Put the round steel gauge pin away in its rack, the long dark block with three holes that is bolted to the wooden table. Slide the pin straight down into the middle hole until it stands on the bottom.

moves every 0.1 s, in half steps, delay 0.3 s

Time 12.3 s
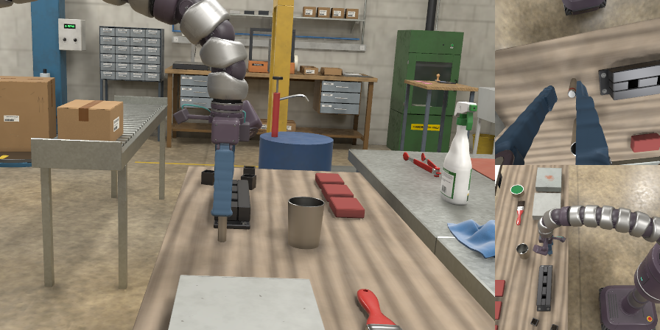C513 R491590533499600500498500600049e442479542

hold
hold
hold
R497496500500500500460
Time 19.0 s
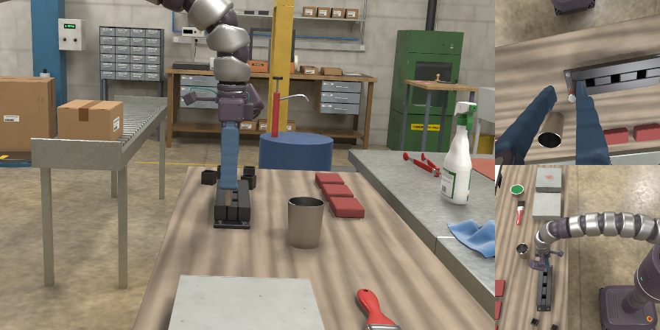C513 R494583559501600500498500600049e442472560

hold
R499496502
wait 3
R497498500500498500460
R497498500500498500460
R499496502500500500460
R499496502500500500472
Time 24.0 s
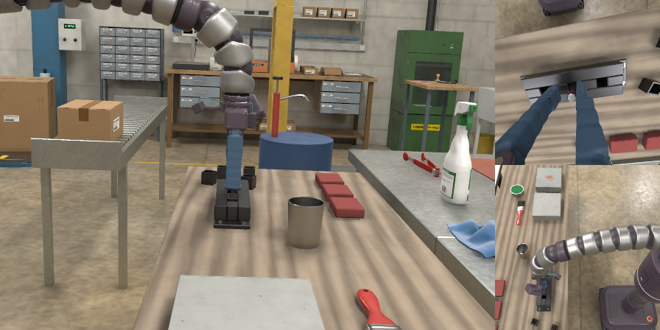C513 R495592588500600500497500600039e445482578

R497428503
R483416502
R469414501
R460422501
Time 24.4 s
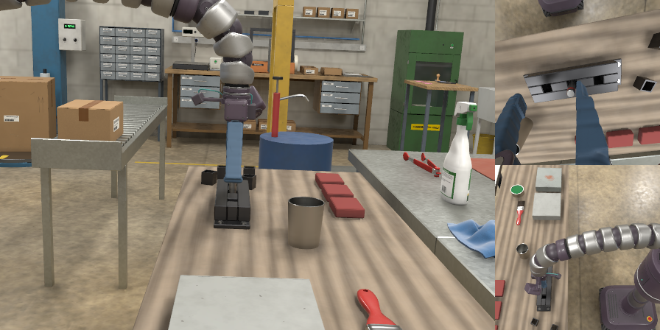C513 R495585589500600500497500600116e444477579

R460436501
R466454501
R479468501
R486486502
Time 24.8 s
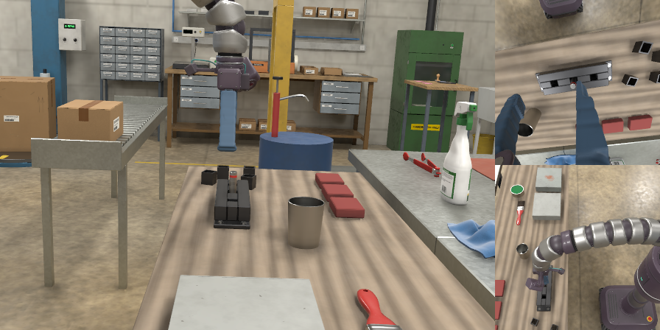C513 R490567589502600500497500600116e438459580

hold
hold
hold
hold
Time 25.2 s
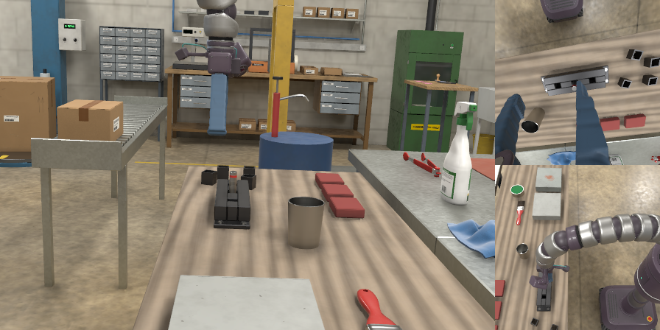C513 R485561589501600500497500600116e434452581

hold
hold
R496498499
hold
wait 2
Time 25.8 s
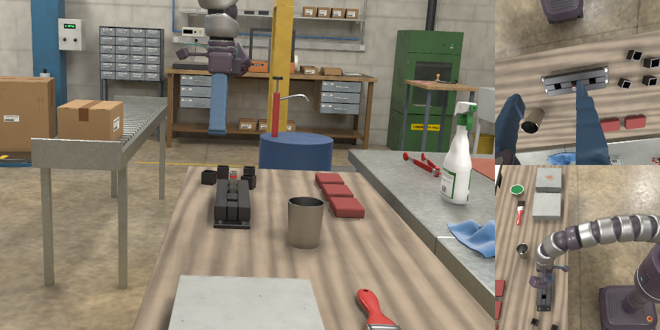C513 R485561589500600500497500600116e434452581

hold
hold
hold
hold
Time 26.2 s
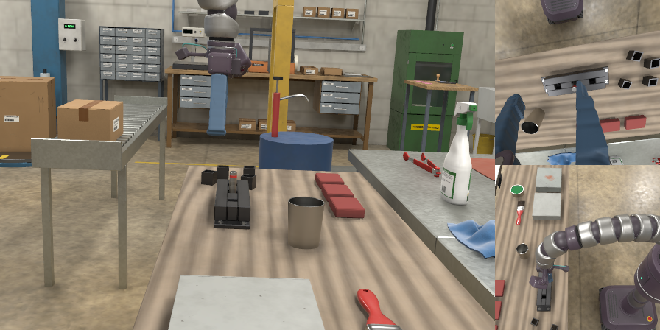C513 R485561589500600500497500600116e434452581

hold
hold
hold
hold
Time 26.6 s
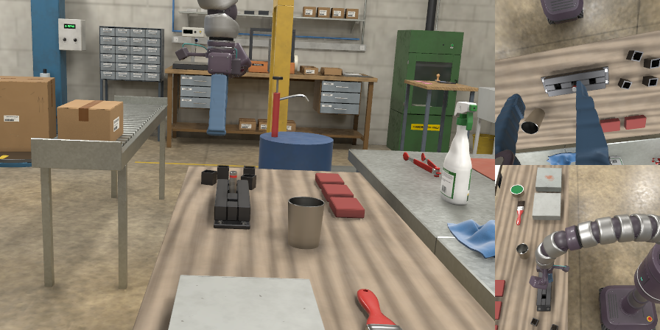C513 R485561589500600500497500600116e434452581

done
